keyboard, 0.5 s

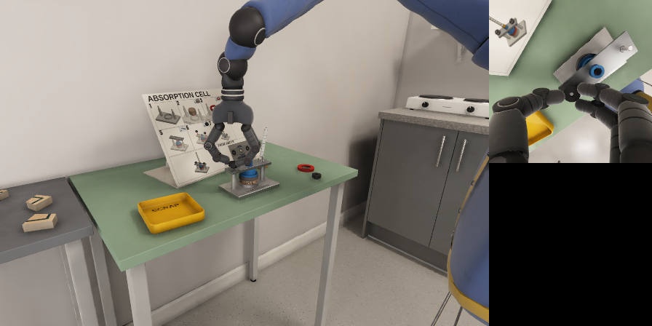R -30 269 773, 0 100 0, 99 0 -11, 18, tips 0 -21 159, 15 20 161, -15 19 161. Base. Camera 359, 0 33 94, 100 -1 0

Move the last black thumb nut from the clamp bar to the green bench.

> q38 x15 index 0 1 0 middle 0 1 1
